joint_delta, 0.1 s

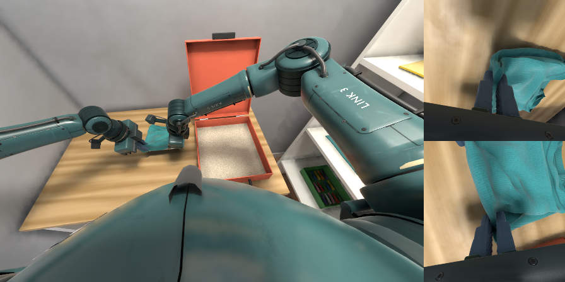R joints 93 2 -118 86 -98 46 2, 460 99 71, 21 27 -94, 98 -6 20, 8. L joints 78 58 -99 109 76 -56 -35, 458 215 72, 21 -24 -95, 98 5 20, 7. Torso joints 420. Base. Camera 103 -10 539, 60 -8 -80, -13 -99 0

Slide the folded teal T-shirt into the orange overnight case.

R519511521508534520473498 L522503515504534465488498 B500500500
